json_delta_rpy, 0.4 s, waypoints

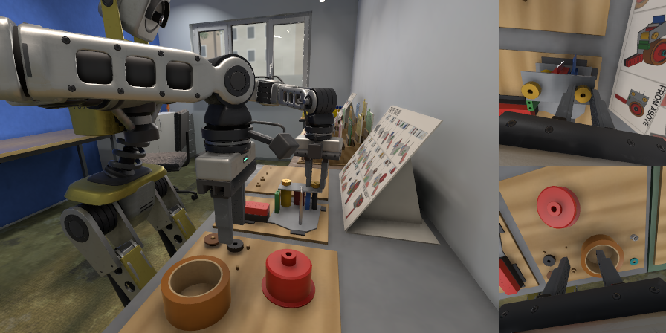R 410 -268 124, 0 0 -100, 1 -100 0, 44. L 516 61 81, 0 1 -100, 99 -14 0, 25. Base. Camera 543 -583 323, -29 91 -30, 95 30 -2

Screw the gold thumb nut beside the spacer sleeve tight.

{"right": {"position": {"x": 0.0, "y": 0.0, "z": -0.3}}, "left": {"position": {"x": 0.9, "y": -0.7, "z": 0.0}, "rotation": {"roll": 0.0, "pitch": 0.1, "yaw": -12.0}, "grip": 0.00}, "base": {"forward": 0.0, "left": 0.1, "turn_left": 0.0}}
